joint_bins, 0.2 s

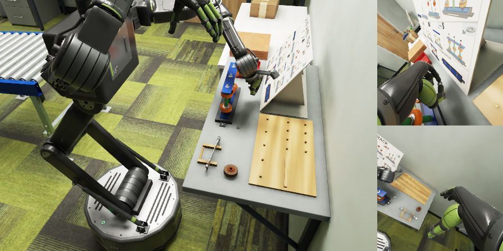R joints 126 37 -70 102 -87 109 -114, 405 -135 1281, 0 0 -100, 100 0 0, 96, tips 15 -12 123, 21 106 124, 4 106 125, -13 107 122, -28 104 102. L joints 96 22 -120 78 71 -92 136, 563 239 864, 2 7 -100, -22 -97 -7, 2, tips 18 -34 106, 18 -59 107, 7 -45 63, -10 -42 56, -22 -42 51. Torso joints 400. Base. Camera 595 -816 1599, -22 71 -67, 96 27 -3

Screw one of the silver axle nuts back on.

128 128 128 128 128 128 128 255 128 128 128 128 128 128 128 128 128 128 128 128 128 128 128 140 132 135 134 133 116 121 0 128 128 128 128 128 128 128 128 128 128 128 128 128 128 128 128 128 128 128
